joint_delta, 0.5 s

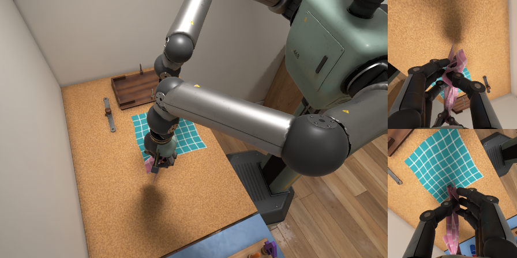R joints 110 5 -120 81 -72 25 5, 562 -49 234, -5 -11 -99, -93 37 0, 0, tips 0 2 143, 23 17 145, 0 19 147, -23 11 145. L joints 105 25 -113 82 -67 15 -53, 631 134 237, 8 -12 -99, 92 -36 12, 0, tips 0 -3 141, 23 -13 145, 0 -21 146, -23 -6 145. Torso joints 792. Base. Camera 643 505 903, -18 -56 -81, -97 21 7

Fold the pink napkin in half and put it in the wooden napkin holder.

R501500501503500499502500t500506496i500500500m500492498r500500500 L501502501504500498502501t500497498i500500500m500504499r500501500 B554465332
